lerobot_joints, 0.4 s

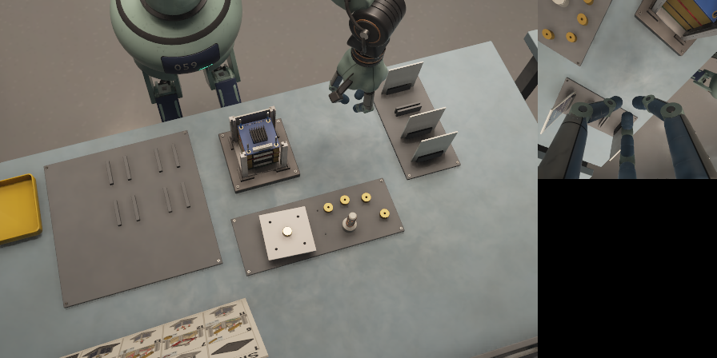R joints -37 22 101 -7 52 -143, 386 288 147, 1 -2 -100, -100 -7 0, 17, tips 0 -17 147, 14 8 147, -14 8 147. Torso joints 280. Base. Camera 934 -64 1136, -39 12 -91, 29 96 0
{"j1.pos": -36.9, "j2.pos": 21.7, "j3.pos": 100.6, "j4.pos": -7.0, "j5.pos": 52.2, "j6.pos": -143.2, "grip.pos": 12, "thumb_x.pos": 0.0, "thumb_y.pos": -16.8, "thumb_z.pos": 147.0, "index_x.pos": 14.4, "index_y.pos": 8.5, "index_z.pos": 146.5, "middle_x.pos": -14.3, "middle_y.pos": 8.1, "middle_z.pos": 146.6, "t1.pos": 280.0, "forward.pos": 0.0, "left.pos": 0.0, "turn_left.pos": 0.0}

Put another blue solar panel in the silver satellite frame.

{"j1.pos": -43.2, "j2.pos": 35.3, "j3.pos": 79.2, "j4.pos": -6.1, "j5.pos": 60.0, "j6.pos": -135.4, "grip.pos": 12, "thumb_x.pos": 0.0, "thumb_y.pos": -16.7, "thumb_z.pos": 147.0, "index_x.pos": 14.3, "index_y.pos": 8.4, "index_z.pos": 146.5, "middle_x.pos": -14.8, "middle_y.pos": 8.1, "middle_z.pos": 146.9, "t1.pos": 280.0, "forward.pos": -0.1, "left.pos": 0.1, "turn_left.pos": 0.0}
